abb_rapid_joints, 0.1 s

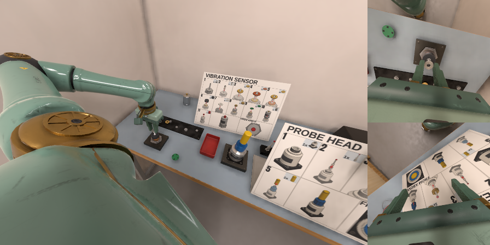R joints 121 33 -119 80 -96 97 -173, 547 -226 250, 0 0 -100, -5 100 0, 110. L joints 65 104 -81 128 106 -81 72, 270 458 99, 0 0 -100, -38 92 0, 23. Torso joints 367. Base. Head 48 45. Camera 111 61 546, 47 53 -71, 74 -67 0
T_ROB_R: MoveAbsJ [121.3,32.7,-118.8,80.0,-95.5,96.7,-172.6], vmax, fine, tool0;
T_ROB_R: g_MoveTo 110.0;
T_ROB_L: MoveAbsJ [64.9,104.0,-81.3,128.3,105.7,-81.5,72.1], vmax, fine, tool0;
T_ROB_L: g_MoveTo 22.8;
Set_torso [366.6];
Set_base [0.0,0.0,0.0];
Set_head [47.9,44.9];

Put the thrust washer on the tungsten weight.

T_ROB_L: MoveAbsJ [64.8,103.8,-81.4,128.2,105.5,-81.3,72.1], vmax, fine, tool0;
T_ROB_L: g_MoveTo 19.5;
Set_base [0.1,0.0,0.0];
